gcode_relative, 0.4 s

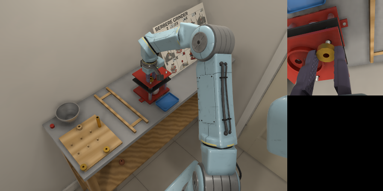R 560 -218 966, 0 0 -100, 3 100 0, 25. Base. Camera 19 331 1705, 49 -46 -74, -69 -73 0

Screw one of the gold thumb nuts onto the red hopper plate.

G91 G1 X0.1 Y0.2 Z-5.9 A0.0 B0.0 C0.0 S0.0
